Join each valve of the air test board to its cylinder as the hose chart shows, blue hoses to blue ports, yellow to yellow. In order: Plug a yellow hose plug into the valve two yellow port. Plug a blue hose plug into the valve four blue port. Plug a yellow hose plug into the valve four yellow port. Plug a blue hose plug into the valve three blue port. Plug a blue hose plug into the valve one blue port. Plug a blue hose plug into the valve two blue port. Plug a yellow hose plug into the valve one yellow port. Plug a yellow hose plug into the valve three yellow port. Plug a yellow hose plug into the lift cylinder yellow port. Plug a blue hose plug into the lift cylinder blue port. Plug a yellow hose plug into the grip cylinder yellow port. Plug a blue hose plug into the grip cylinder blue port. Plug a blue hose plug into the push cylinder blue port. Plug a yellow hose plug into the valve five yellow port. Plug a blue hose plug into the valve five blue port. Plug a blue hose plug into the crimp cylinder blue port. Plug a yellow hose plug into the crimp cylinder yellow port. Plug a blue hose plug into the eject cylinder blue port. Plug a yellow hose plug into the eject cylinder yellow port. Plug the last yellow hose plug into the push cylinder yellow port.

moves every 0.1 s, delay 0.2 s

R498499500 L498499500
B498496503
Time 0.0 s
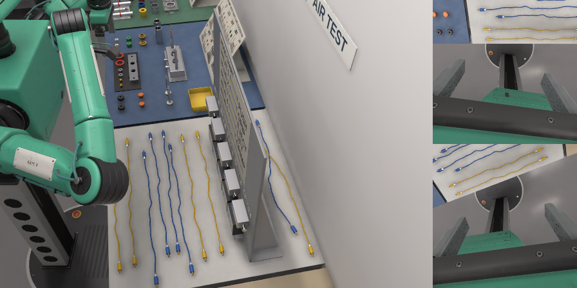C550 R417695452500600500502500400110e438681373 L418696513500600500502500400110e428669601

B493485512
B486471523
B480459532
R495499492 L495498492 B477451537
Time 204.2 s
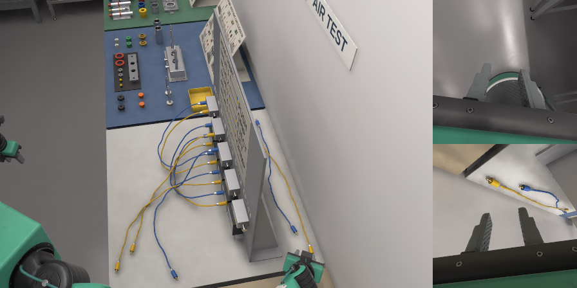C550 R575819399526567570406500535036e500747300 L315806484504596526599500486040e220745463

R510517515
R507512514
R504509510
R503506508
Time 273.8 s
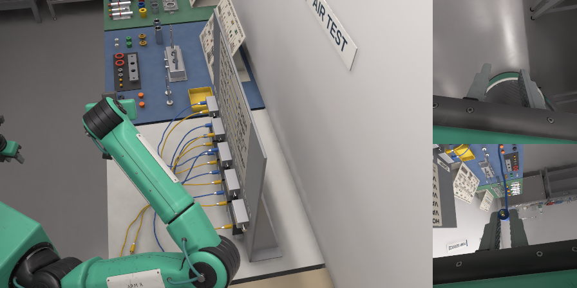C550 R434692445487558580401500484014e497699342 L315806484504596526599500486040e220745463

R474502552e483479547
R474501552
R476500551
R480501550
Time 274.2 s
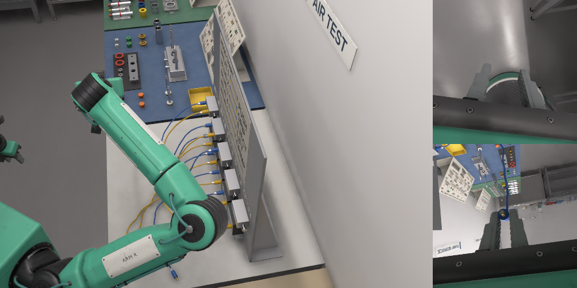C550 R422693467487558580401500484014e489690362 L315806484504596526599500486040e220744463

R483501549e478492541
R485502547
R486502544
R487502540
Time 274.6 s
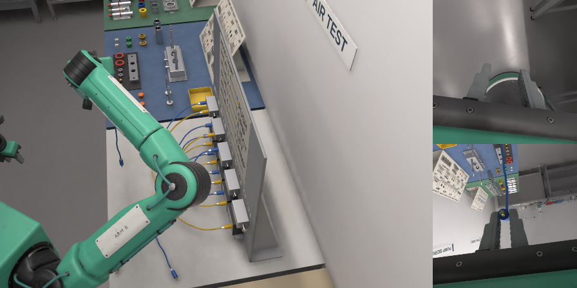C550 R413694488487558580401500484014e480686379 L315806484504596526599500486040e220744463

R488503538
R489503536
R491502532
R492501528
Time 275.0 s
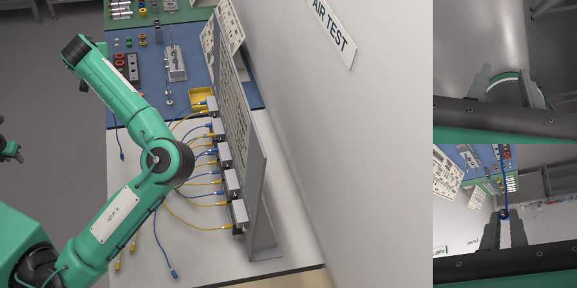C550 R407696505487558580401500484014e471687393 L315806484504596526599500486040e220744463

R494501523
R495501520
R497500517
R497500514
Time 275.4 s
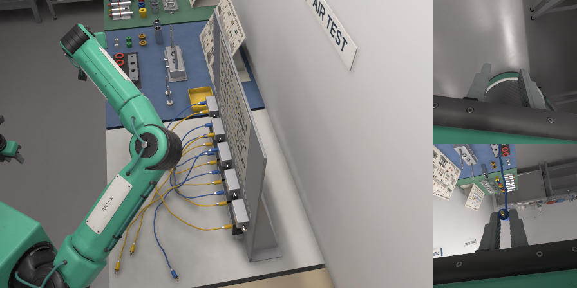C550 R403697517487558580401501484014e464688401 L315806484504596526599499486040e220744463

R497500510
R498499506
R499499502
hold
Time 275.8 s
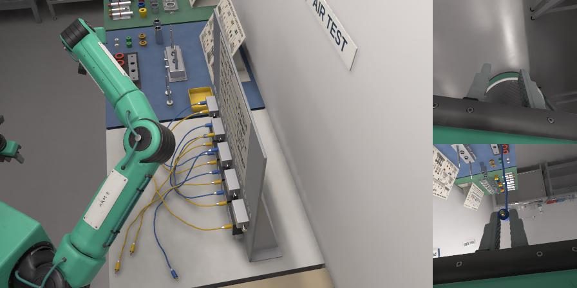C550 R402697524487558581401500484014e461689406 L315806484504596526599499486040e220744463

hold
hold
hold
R501499497
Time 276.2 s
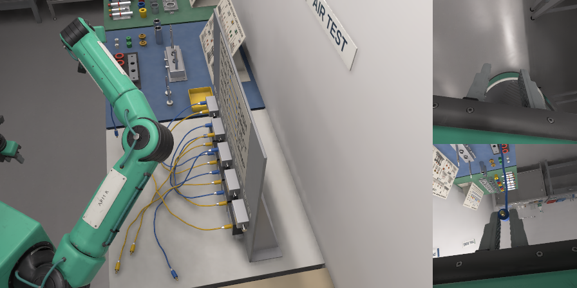C550 R402697524487558581401501484014e461689406 L315806484504596526599499486040e220744463

R502499497
hold
hold
hold
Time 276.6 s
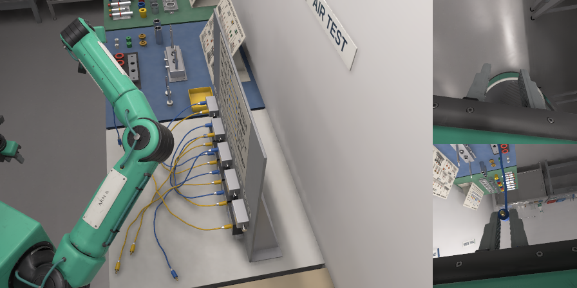C550 R402698524487558581401501484014e461689406 L315806484504596526599499486040e220744463

hold
hold
hold
hold
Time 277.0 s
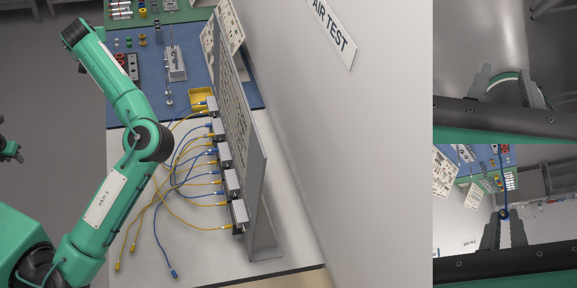C550 R402698524487558581401501484014e461689406 L315806484504596526599499486040e220744463

hold
hold
hold
hold
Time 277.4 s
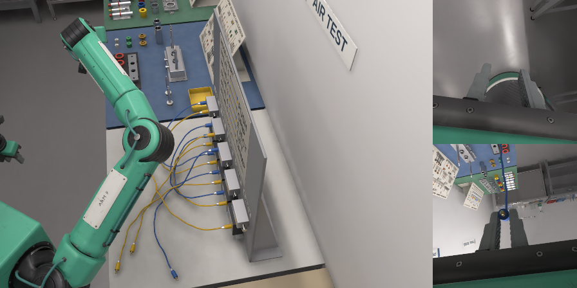C550 R402698524487558581401501484014e461689406 L315806484504596526599499486040e220744463

hold
hold
hold
hold
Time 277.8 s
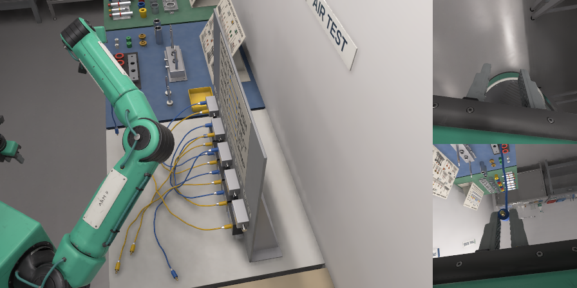C550 R402698524487558581401501484014e461689406 L315806484504596526599499486040e220744463

hold
hold
hold
hold
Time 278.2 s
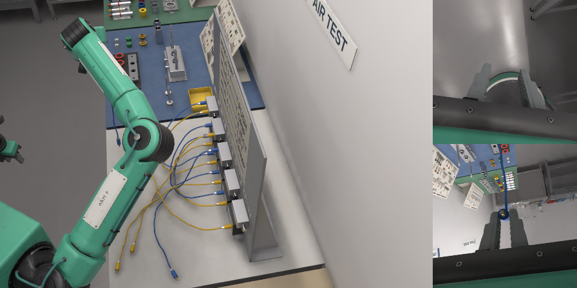C550 R402698524487558581401501484014e461689406 L315806484504596526599499486040e220744463

hold
hold
hold
hold
